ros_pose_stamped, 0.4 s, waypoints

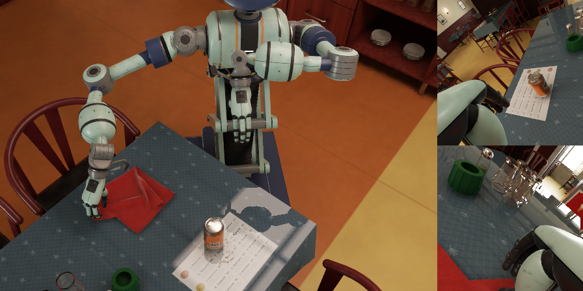R 569 -559 44, -1 1 -100, 88 -47 -2, 24, tips 15 28 124, 24 67 125, 7 67 125, -10 40 65. L 445 -85 286, 0 0 -100, -100 0 0, 96, tips 15 12 123, 21 -106 124, 4 -106 125, -13 -107 122. Camera 1411 -251 1384, -63 7 -78, 10 99 1
right_pose: {position: {x: 0.5690, y: -0.5593, z: 0.0441}, orientation: {x: -0.859, y: -0.512, z: 0.002, w: 0.010}}
right_gripper: {position: 0.0240}
right_thumb: {thumb_x: 0.0152, thumb_y: 0.0282, thumb_z: 0.1238}
right_index: {index_x: 0.0237, index_y: 0.0670, index_z: 0.1251}
right_middle: {middle_x: 0.0065, middle_y: 0.0673, middle_z: 0.1249}
right_ring: {ring_x: -0.0100, ring_y: 0.0402, ring_z: 0.0655}
left_pose: {position: {x: 0.4450, y: -0.0854, z: 0.2861}, orientation: {x: -0.707, y: 0.707, z: 0.001, w: 0.000}}
left_gripper: {position: 0.0960}
left_thumb: {thumb_x: 0.0150, thumb_y: 0.0120, thumb_z: 0.1231}
left_index: {index_x: 0.0211, index_y: -0.1056, index_z: 0.1242}
left_middle: {middle_x: 0.0040, middle_y: -0.1062, middle_z: 0.1253}
left_ring: {ring_x: -0.0126, ring_y: -0.1069, ring_z: 0.1215}

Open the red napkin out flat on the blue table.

right_pose: {position: {x: 0.5881, y: -0.5130, z: 0.0527}, orientation: {x: -0.714, y: -0.700, z: 0.004, w: 0.008}}
right_gripper: {position: 0.0262}
right_thumb: {thumb_x: 0.0152, thumb_y: 0.0262, thumb_z: 0.1239}
right_index: {index_x: 0.0236, index_y: 0.0672, index_z: 0.1251}
right_middle: {middle_x: 0.0065, middle_y: 0.0675, middle_z: 0.1249}
right_ring: {ring_x: -0.0100, ring_y: 0.0404, ring_z: 0.0661}
left_pose: {position: {x: 0.4450, y: -0.0854, z: 0.2862}, orientation: {x: -0.707, y: 0.707, z: 0.000, w: 0.001}}
